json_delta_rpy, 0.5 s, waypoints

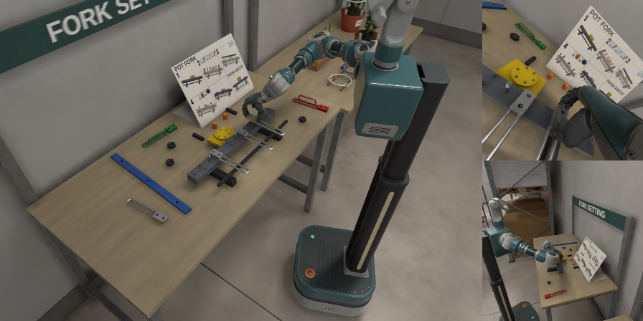R 483 -193 101, 0 0 -100, 90 -44 0, 43, tips 16 17 124, 24 75 125, 7 75 125, -10 43 56, -22 41 51. Base. Camera 289 1056 1074, 14 -70 -70, -98 -19 0

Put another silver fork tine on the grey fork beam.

{"arm": {"position": {"x": 1.8, "y": 0.1, "z": -9.9}, "rotation": {"roll": 0.0, "pitch": 0.6, "yaw": 0.5}, "grip": 0.30, "thumb": {"thumb_x": 4.3, "thumb_y": 45.6, "thumb_z": -17.6}, "index": {"index_x": -2.7, "index_y": -23.8, "index_z": -6.3}, "middle": {"middle_x": -1.1, "middle_y": -22.9, "middle_z": -8.1}, "ring": {"ring_x": -0.1, "ring_y": 0.3, "ring_z": -0.2}, "little": {"little_x": 0.7, "little_y": -0.8, "little_z": 0.6}}, "base": {"forward": 0.1, "left": 0.0, "turn_left": 0.0}}
